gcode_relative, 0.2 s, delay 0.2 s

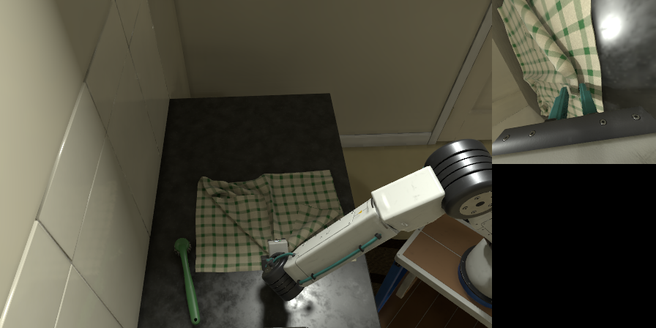R 600 -501 28, -45 -50 -74, 49 56 -67, 22. Camera 1033 -153 1096, -44 -46 -77, -69 72 -3

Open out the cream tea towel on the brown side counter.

G91 G1 X2.7 Y4.1 Z4.8
